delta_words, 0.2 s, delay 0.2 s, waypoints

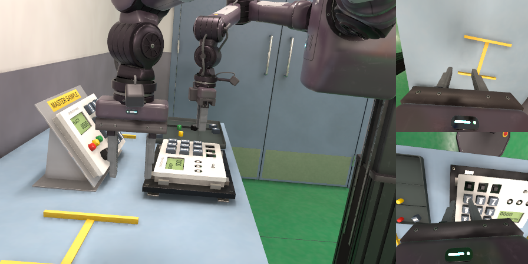R 33 262 1000, 0 100 0, 19 0 -98, 30. L -93 228 533, 0 100 0, -100 0 -9, 46. Base. Camera 378, 3 27 96, 100 -9 0

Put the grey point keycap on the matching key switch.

R right 15 down 1 away 63 ccw 37 open 7 L right 0 tipaway 0 B500500500
